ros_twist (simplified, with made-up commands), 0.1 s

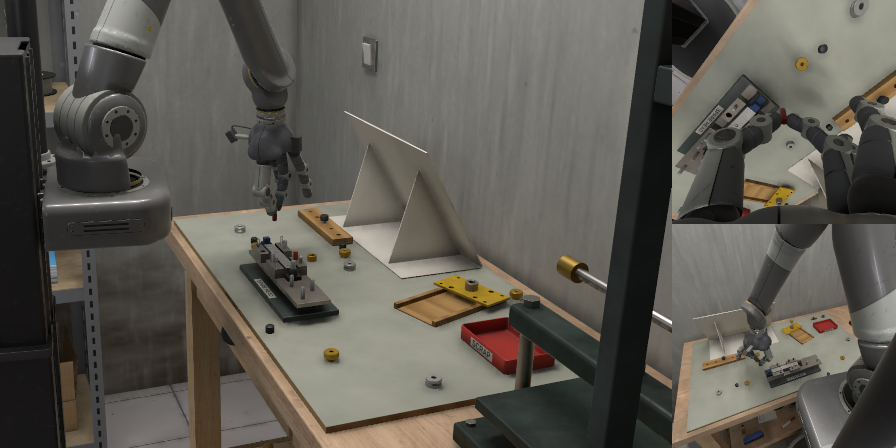R 403 272 146, 6 7 -100, 63 77 9, 4, tips 0 -15 175, 30 94 176, 0 13 177, -30 94 177. Base. Camera 55 -1498 707, 25 91 -32, 97 -25 3

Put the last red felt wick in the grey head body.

twist: {linear: {x: -0.074, y: -0.159, z: 0.014}, angular: {x: 0.01, y: 0.01, z: -0.27}}
gripper: {position: 0.000}
thumb: {thumb_x: 0.000, thumb_y: 0.000, thumb_z: 0.000}
index: {index_x: 0.000, index_y: 0.000, index_z: 0.000}
middle: {middle_x: 0.000, middle_y: 0.000, middle_z: 0.000}
ring: {ring_x: 0.000, ring_y: 0.000, ring_z: 0.000}
cmd_vel: {linear: {x: 0.000, y: 0.000}, angular: {z: 0.00}}
